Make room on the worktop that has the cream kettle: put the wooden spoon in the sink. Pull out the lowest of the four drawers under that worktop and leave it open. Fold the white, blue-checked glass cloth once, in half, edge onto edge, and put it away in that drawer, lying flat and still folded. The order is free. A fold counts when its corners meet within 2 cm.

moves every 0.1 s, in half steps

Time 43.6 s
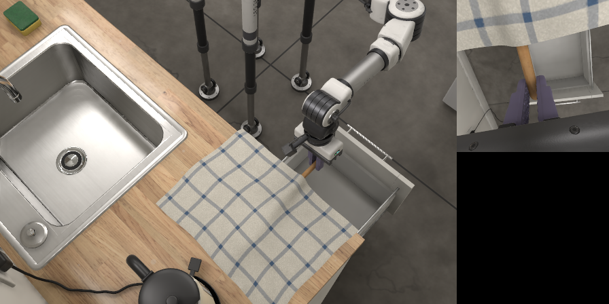C565 R536818384504599486430513570011e592774462

R467498467
R475500473
R485500485
hold
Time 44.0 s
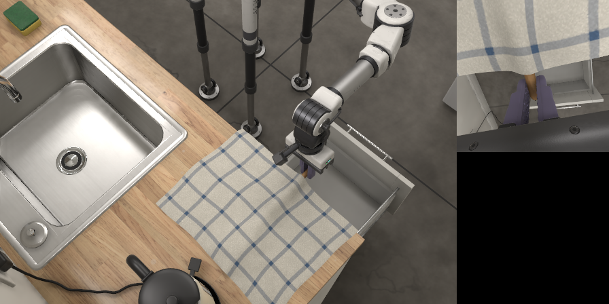C565 R531818379504599485430513570011e585774458

hold
hold
hold
R500472500
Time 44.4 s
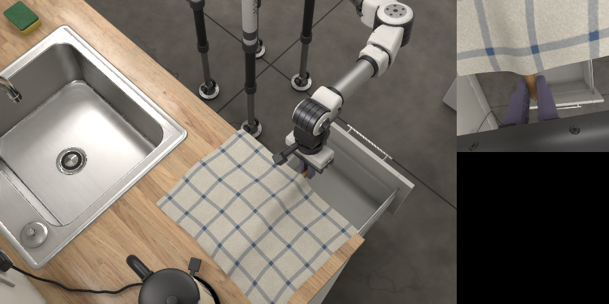C565 R531817379504599485430513570011e585774458

R500446500
R498428500498502500500
R500430500
R500428500
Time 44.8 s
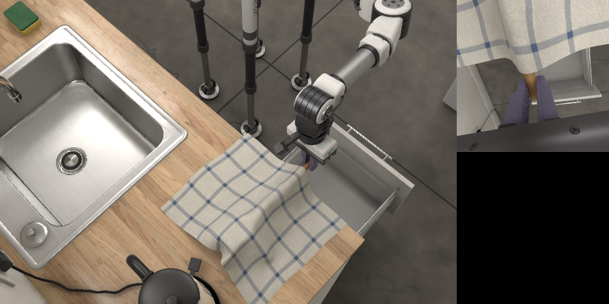C565 R532803379504599485431514571011e582768459

R500430500
R498430500
R500430500
R500428502
